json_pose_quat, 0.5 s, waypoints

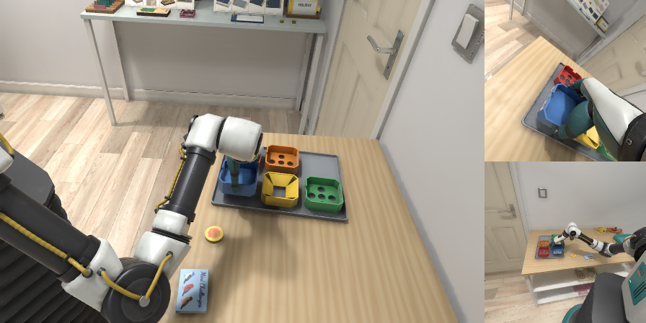R 488 -330 67, 1 0 -100, 89 46 1, 87, tips 16 3 124, 21 105 124, 4 104 125, -13 104 122, -28 96 107. Base. Camera -10 -652 632, 64 40 -66, 56 -83 4
{"arm": {"position": [0.488, -0.330, 0.067], "rotation": [0.002, 0.521, 0.854, 0.002], "gripper": 0.087, "thumb": [0.016, 0.003, 0.124], "index": [0.021, 0.105, 0.124], "middle": [0.004, 0.104, 0.125], "ring": [-0.013, 0.104, 0.122], "little": [-0.028, 0.096, 0.107]}, "base": [0.000, 0.000, 0.000]}

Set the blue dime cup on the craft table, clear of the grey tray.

{"arm": {"position": [0.481, -0.444, 0.087], "rotation": [-0.002, 0.524, 0.851, -0.002], "gripper": 0.072, "thumb": [0.017, 0.043, 0.118], "index": [0.021, 0.085, 0.128], "middle": [0.004, 0.090, 0.125], "ring": [-0.013, 0.101, 0.123], "little": [-0.028, 0.095, 0.107]}, "base": [0.000, 0.000, 0.001]}
